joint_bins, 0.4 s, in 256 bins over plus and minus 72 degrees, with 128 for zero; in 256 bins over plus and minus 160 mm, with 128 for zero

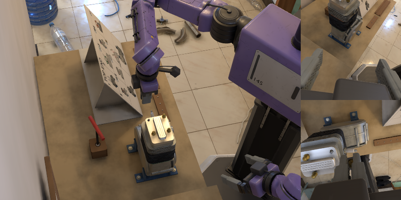R joints 88 84 101 130 55 120 -141, 379 -314 354, 0 0 -100, -55 -83 0, 9. L joints 103 65 71 124 -30 -52 -49, 395 63 365, -10 -80 -59, -99 13 0, 94. Torso joints 842. Base. Camera 1100 268 1592, -47 -37 -80, -66 75 5

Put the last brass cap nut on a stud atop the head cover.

123 118 124 124 126 120 138 21 128 128 128 128 128 128 129 255 127 128 128 128
